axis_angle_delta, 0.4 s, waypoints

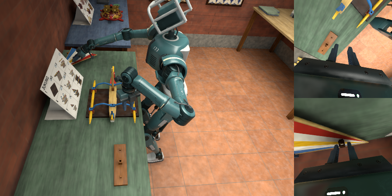R 713 -371 40, 74 3 -67, -5 100 0, 27. L 299 399 281, 0 0 -100, -90 -44 0, 30. Base. Camera 351 1112 1062, -14 -70 -70, -99 11 9

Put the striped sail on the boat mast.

right position: 0.2 0.1 -0.7; rotation: -0.18 -0.16 -0.97 0.2
left position: 0.0 0.0 0.0; rotation: -0.30 0.94 -0.14 0.1
base: 0.0 0.0 0.0
